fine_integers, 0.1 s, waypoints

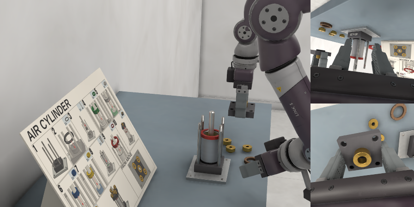R 446 -192 114, 1 0 -100, -16 99 0, 69. L 350 90 80, 66 -48 -58, 59 81 0, 42. Base. Camera 173 1162 633, 34 -87 -35, -93 -37 1
44591,-19151,11387,-2447,31248,-21,6945,35031,8972,7971,6847,21003,-3578,4199,0,0,0

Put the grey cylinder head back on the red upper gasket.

47090,-6580,18808,-2443,31413,7,5954,35004,8937,7990,6810,20961,-3592,4199,0,-3,0
